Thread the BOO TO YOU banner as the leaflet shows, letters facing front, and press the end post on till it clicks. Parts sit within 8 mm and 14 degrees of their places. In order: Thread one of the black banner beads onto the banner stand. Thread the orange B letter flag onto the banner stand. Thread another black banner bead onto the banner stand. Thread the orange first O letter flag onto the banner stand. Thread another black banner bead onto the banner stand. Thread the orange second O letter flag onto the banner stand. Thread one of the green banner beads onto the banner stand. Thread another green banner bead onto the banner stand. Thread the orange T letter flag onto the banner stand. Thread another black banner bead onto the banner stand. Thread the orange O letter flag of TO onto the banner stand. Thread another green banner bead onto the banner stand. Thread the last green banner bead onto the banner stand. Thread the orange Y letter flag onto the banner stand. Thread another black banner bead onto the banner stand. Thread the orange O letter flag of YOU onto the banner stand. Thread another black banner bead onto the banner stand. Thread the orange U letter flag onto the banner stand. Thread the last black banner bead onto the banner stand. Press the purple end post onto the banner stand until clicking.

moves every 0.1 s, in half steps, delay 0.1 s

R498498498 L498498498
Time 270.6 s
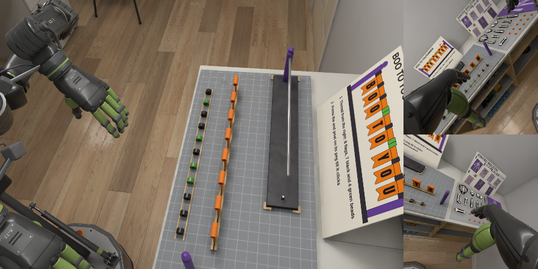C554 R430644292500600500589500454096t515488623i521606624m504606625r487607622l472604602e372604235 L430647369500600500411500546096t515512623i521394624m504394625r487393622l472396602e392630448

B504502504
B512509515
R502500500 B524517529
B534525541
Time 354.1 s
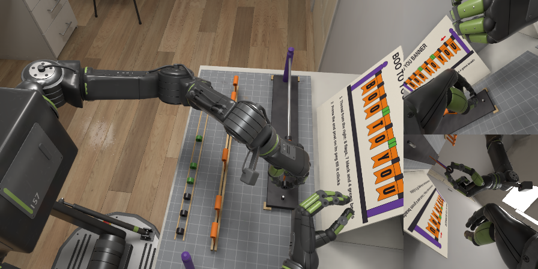C554 R557650315591488541458473587006t515536624i521558625m504558625r487558622l472560609e450662266 L538675342500600500401499515006t515469624i516440626m507455564r490458556l478458551e472654404

L503496514
L500498508
hold
hold
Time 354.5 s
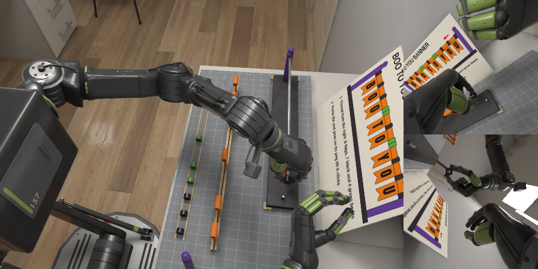C554 R557649315591488541458473587006t515536624i521558625m504558625r487558622l472560609e450662266 L540675344500600500401500515006t515469624i516440626m507455564r490458556l478458551e472654406

hold
L498496502
hold
L500496504
L500498508
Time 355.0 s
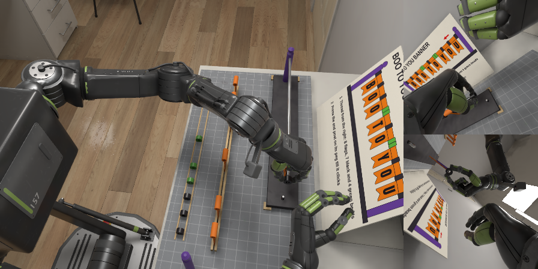C554 R557649315591488541458473587006t515536624i521558625m504558625r487558622l472560609e450662266 L540675345500600500401500515006t515469624i516440626m507455564r490458556l478458551e472654406

L500498508
L498498506
L498498506
L498498506
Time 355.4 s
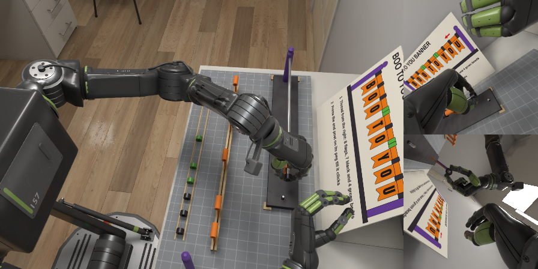C554 R557649315591488541458473587006t515536625i521558625m504558625r487558622l472560609e450662266 L540675346500600500401500515006t515469624i516440626m507455564r490458556l478458551e472654407

L500498508
L500496508
L500496510
L499498514
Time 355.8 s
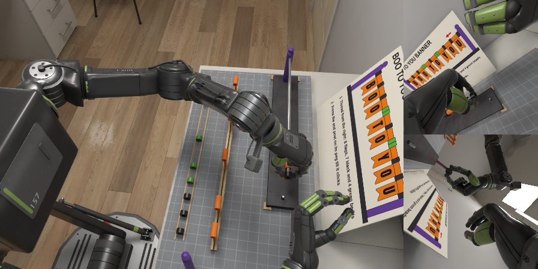C554 R557649315591488541458473587006t515536624i521558625m504558625r487558622l472560609e450662266 L540675348500600500401500515006t515469624i516440626m507455564r490458556l478458551e471654408

L499498518
L499498520
L499498516
L500498512
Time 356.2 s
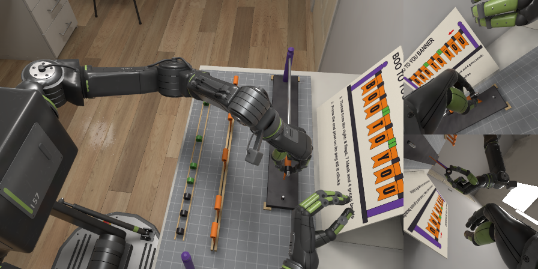C554 R557649315591488541458473587006t515536624i521558625m504558625r487558622l472560609e450662266 L541675352500600500401500515006t515469624i516440626m507455564r490458556l478458551e471655411

L500498508
L498498508
hold
Lt502490498m500499499r500499500
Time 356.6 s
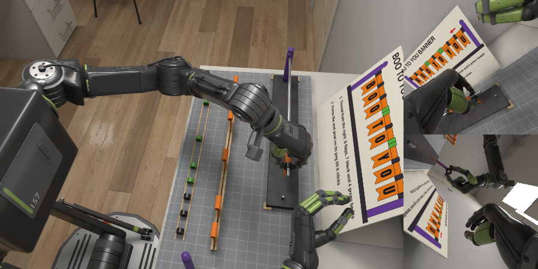C554 R557649315591488541458473587006t515536624i521558625m504558625r487558622l472560609e450662266 L541675354500600500401500515006t515469624i516440626m507455564r490458556l478458551e470655412

hold
hold
Lt501494498i501506498
Lt499500500i500499500m500501501r500501500
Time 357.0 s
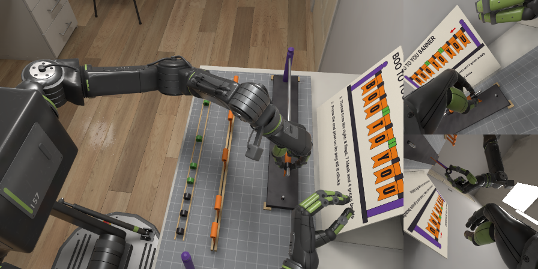C554 R557649315591488541458473587006t515536624i521558625m504558625r487558622l472560609e450662266 L541675354500600500401500515007t516469624i516441626m507454563r490457556l478458551e470655412

Lt499502500i499498500
Lt499504500i499496500
Lt500506500i500492500m500500502r500501502l500501501
Lt500504500i500493500r500501506l501503503
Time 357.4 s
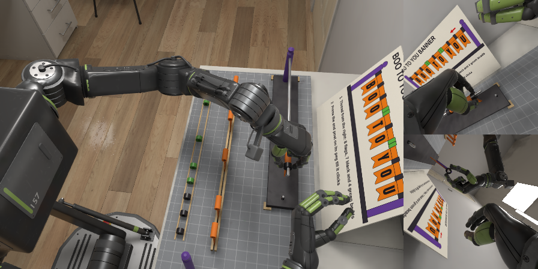C554 R557649315591488541458473587006t515536624i521558625m504558625r487558622l472560609e450662266 L541675354500600500401500515011t515473624i515437626m507455564r490458556l478459551e470655412

Lt500501500i500496500m500501507r500500504l501502505
Lt500499500m500500505r500500503
L498494500i500501500m500500503r500500502l500500502
L500488500m499500502r500500502l500500502
